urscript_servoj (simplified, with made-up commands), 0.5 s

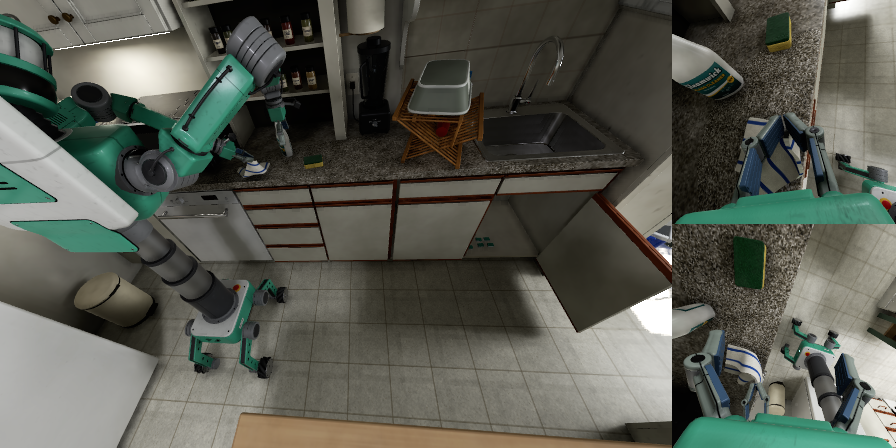R joints 152 50 13 107 -60 -62 108, 456 -465 1095, 1 0 -100, -99 -12 -1, 116. L joints 105 -17 56 83 57 22 -118, 467 -267 995, 33 -63 -70, -93 -35 -13, 3. Torso joints 406. Base. Camera -465 -813 1581, 65 14 -75, 8 -99 -12
right: servoj([2.6522, 0.8725, 0.2333, 1.8691, -1.0402, -1.0895, 1.8766])
right: rq_move(0)
left: servoj([1.8391, -0.3010, 0.9774, 1.4460, 1.0018, 0.3885, -2.0521])
left: rq_move(248)
set_torso([0.406])
set_base([0.000, 0.000, 0.0000])

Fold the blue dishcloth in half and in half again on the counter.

right: servoj([2.6479, 0.8768, 0.2433, 1.8669, -1.0471, -1.1013, 1.9010])
left: servoj([1.6653, -0.3352, 1.0005, 1.4102, 0.7156, 0.4315, -2.0451])
left: rq_move(255)
